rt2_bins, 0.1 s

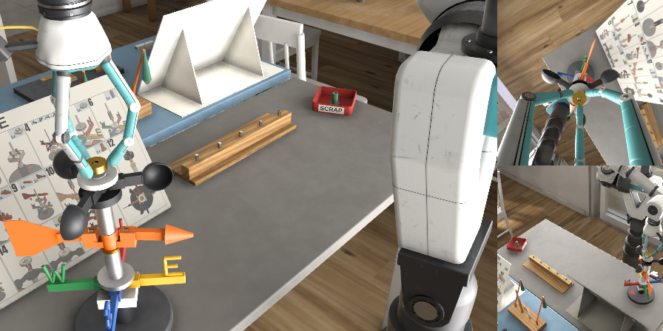R 436 216 1058, 0 0 -100, 38 -93 0, 29, tips 0 -22 198, 17 9 198, -19 10 198. Base. Camera -71 625 1462, 45 -70 -55, -84 -54 0

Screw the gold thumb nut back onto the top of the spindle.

0 128 127 127 127 127 156 213 128 128 128 128 128 128 128 128 128 128 128 128
